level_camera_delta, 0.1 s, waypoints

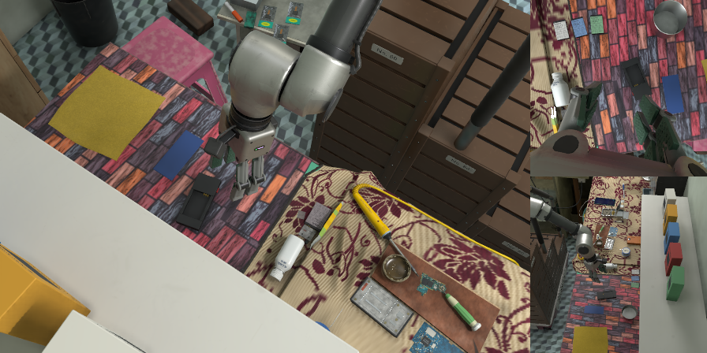R -47 797 378, -20 96 -20, -51 7 86, 64. Camera 911, 1 91 42, 100 -1 0

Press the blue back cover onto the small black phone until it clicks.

R414532569497460512500
